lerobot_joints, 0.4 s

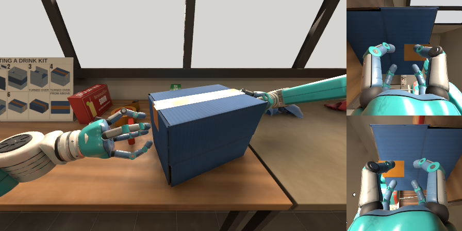R joints 44 55 -69 43 -5 101 -78, 445 -345 129, -10 99 0, -70 -7 -71, 54, tips 0 -34 123, 34 0 123, 0 34 123, -34 0 123. L joints 23 26 -42 94 -59 38 -41, 402 -19 129, 11 -99 0, 70 8 71, 54, tips 0 34 123, 34 0 123, 0 -34 123, -34 0 123. Torso joints 483. Base. Head -16 30. Camera 163 -25 301, 83 -24 -50, -27 -96 0
{"right_j1.pos": 44.2, "right_j2.pos": 55.0, "right_j3.pos": -69.0, "right_j4.pos": 42.6, "right_j5.pos": -4.9, "right_j6.pos": 101.2, "right_j7.pos": -77.5, "right_grip.pos": 43, "right_thumb_x.pos": 0.0, "right_thumb_y.pos": -33.8, "right_thumb_z.pos": 122.8, "right_index_x.pos": 34.0, "right_index_y.pos": 0.0, "right_index_z.pos": 123.3, "right_middle_x.pos": 0.0, "right_middle_y.pos": 33.7, "right_middle_z.pos": 122.8, "right_ring_x.pos": -33.9, "right_ring_y.pos": 0.0, "right_ring_z.pos": 123.4, "left_j1.pos": 22.6, "left_j2.pos": 25.7, "left_j3.pos": -42.1, "left_j4.pos": 94.2, "left_j5.pos": -59.3, "left_j6.pos": 38.0, "left_j7.pos": -41.2, "left_grip.pos": 43, "left_thumb_x.pos": 0.0, "left_thumb_y.pos": 33.9, "left_thumb_z.pos": 123.2, "left_index_x.pos": 34.2, "left_index_y.pos": 0.0, "left_index_z.pos": 123.2, "left_middle_x.pos": 0.0, "left_middle_y.pos": -33.9, "left_middle_z.pos": 123.3, "left_ring_x.pos": -33.8, "left_ring_y.pos": 0.0, "left_ring_z.pos": 123.2, "t1.pos": 483.0, "forward.pos": 0.0, "left.pos": 0.0, "turn_left.pos": 0.0, "pan.pos": -15.9, "tilt.pos": 30.0}

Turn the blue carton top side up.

{"right_j1.pos": 39.2, "right_j2.pos": 53.8, "right_j3.pos": -52.8, "right_j4.pos": 44.5, "right_j5.pos": -16.0, "right_j6.pos": 101.2, "right_j7.pos": -71.6, "right_grip.pos": 43, "right_thumb_x.pos": 0.0, "right_thumb_y.pos": -33.7, "right_thumb_z.pos": 122.8, "right_index_x.pos": 33.9, "right_index_y.pos": 0.0, "right_index_z.pos": 123.3, "right_middle_x.pos": 0.0, "right_middle_y.pos": 33.5, "right_middle_z.pos": 122.8, "right_ring_x.pos": -33.8, "right_ring_y.pos": 0.0, "right_ring_z.pos": 123.4, "left_j1.pos": 23.7, "left_j2.pos": 26.9, "left_j3.pos": -43.2, "left_j4.pos": 95.5, "left_j5.pos": -58.2, "left_j6.pos": 36.5, "left_j7.pos": -40.9, "left_grip.pos": 43, "left_thumb_x.pos": 0.0, "left_thumb_y.pos": 34.1, "left_thumb_z.pos": 123.1, "left_index_x.pos": 34.0, "left_index_y.pos": 0.0, "left_index_z.pos": 123.2, "left_middle_x.pos": 0.0, "left_middle_y.pos": -34.0, "left_middle_z.pos": 123.2, "left_ring_x.pos": -33.9, "left_ring_y.pos": 0.0, "left_ring_z.pos": 123.1, "t1.pos": 461.8, "forward.pos": 0.2, "left.pos": 0.0, "turn_left.pos": 0.0, "pan.pos": -15.8, "tilt.pos": 30.1}
